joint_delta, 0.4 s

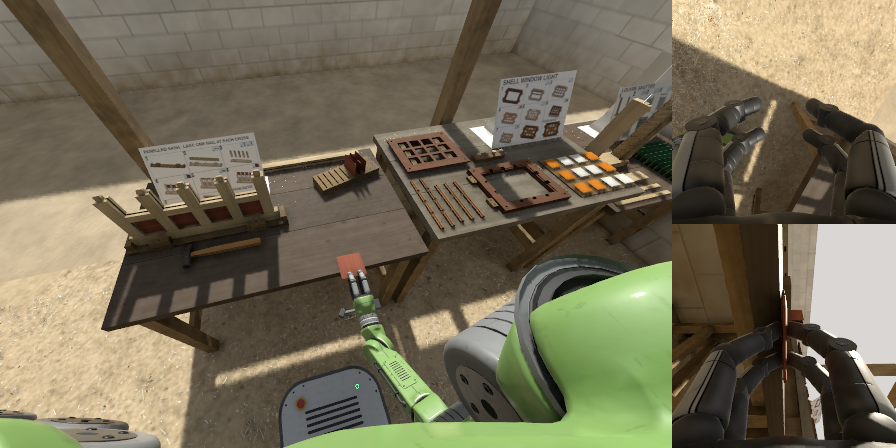R joints -12 -32 21 60 6 50 -28, 449 -173 743, 100 -1 0, 0 1 100, 0, tips 18 -6 146, 18 8 147, -18 7 146, -18 -7 145. L joints 71 41 23 40 141 117 -91, 278 787 904, 5 14 -99, 94 34 9, 42, tips 18 29 146, 18 -30 147, -18 -29 147, -18 29 147. Torso joints 697. Base. Head -14 53. Camera 104 -16 1536, 59 -15 -80, -24 -97 0

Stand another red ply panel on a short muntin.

R493438539564539456483500t500531479i500457466m500460469r500540469 L500500500500500500500501t500500500i500500500m500499500r500500500 B500500500
